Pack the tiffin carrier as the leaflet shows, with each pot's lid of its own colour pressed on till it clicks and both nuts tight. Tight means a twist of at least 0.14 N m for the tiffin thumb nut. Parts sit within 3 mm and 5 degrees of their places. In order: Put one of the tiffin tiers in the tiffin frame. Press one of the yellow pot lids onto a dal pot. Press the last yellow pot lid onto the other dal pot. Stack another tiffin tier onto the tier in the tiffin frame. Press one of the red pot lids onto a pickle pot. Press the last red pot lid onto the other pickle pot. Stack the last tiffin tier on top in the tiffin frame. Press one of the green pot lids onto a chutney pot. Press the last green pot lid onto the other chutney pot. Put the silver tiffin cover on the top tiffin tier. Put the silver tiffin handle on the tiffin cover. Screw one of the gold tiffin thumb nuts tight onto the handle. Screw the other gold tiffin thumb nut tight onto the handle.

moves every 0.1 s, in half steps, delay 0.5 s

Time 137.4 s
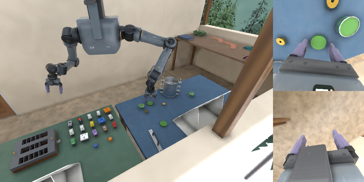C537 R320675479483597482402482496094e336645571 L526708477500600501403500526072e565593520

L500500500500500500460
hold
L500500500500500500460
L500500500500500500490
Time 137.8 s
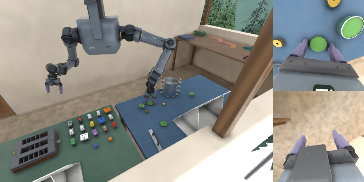C537 R320675479483597482402482496094e336645571 L526710476500600500403500526072e565594520

L500500500500500500490
L500500500500500500490
hold
hold
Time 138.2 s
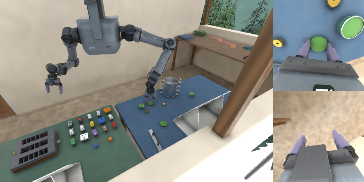C537 R320675479483597482402482496094e336645571 L526710476500600500403500526053e565594520

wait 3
L500478500
L497458500
L487452498
L471452494
L443454489
L425458483
L434470485
L457482490
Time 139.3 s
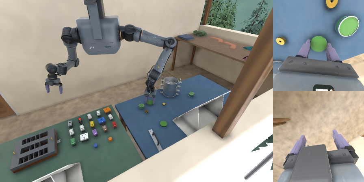C537 R320675479483597482402482496094e336645571 L526704476500600500403500526053e566591522

L480492496
hold
hold
L495506488e495498485
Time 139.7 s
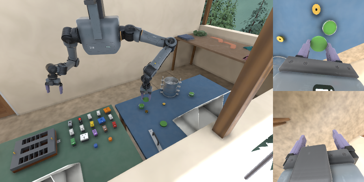C537 R320675479483597482402482496094e336645571 L515695474500600500403500526053e565592517

L492512475
L491522463
L490532461
L493536474
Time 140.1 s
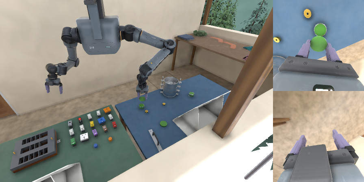C537 R320675479483597482402482496094e336645571 L509692473500600500403500526053e563594513

L498534491
L500526500
L500516500
L500512500
